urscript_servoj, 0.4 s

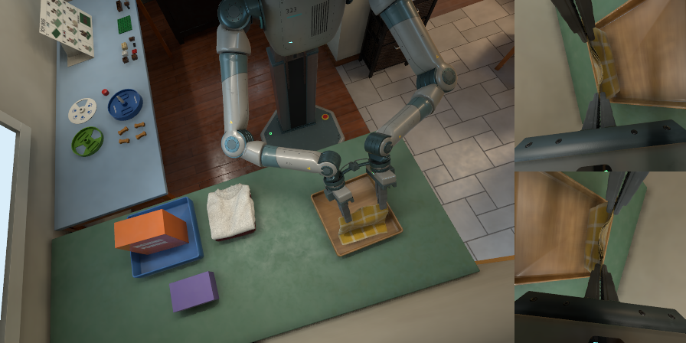R joints 54 20 -67 90 28 -73 -37, 755 -47 150, 58 13 -80, 80 13 59, 3. L joints 55 24 -70 94 25 -78 -24, 744 92 150, 60 -1 -80, -80 -2 -60, 3. Torso joints 835. Base. Camera 949 -268 1244, -40 -5 -91, 24 96 -16
servoj([0.9378, 0.3530, -1.1670, 1.5662, 0.4951, -1.2680, -0.6446]) # right
rq_move(248) # right
servoj([0.9538, 0.4106, -1.2258, 1.6388, 0.4379, -1.3633, -0.4200]) # left
rq_move(248) # left
set_torso([0.835])
set_base([0.000, 0.000, 0.0000])

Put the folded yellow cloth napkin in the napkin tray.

servoj([0.8685, 0.3829, -1.1875, 1.6453, 0.3973, -1.2539, -0.5832]) # right
rq_move(255) # right
servoj([0.8914, 0.4279, -1.2540, 1.7059, 0.3354, -1.3639, -0.3580]) # left
rq_move(255) # left
set_base([0.000, 0.000, 0.0004])
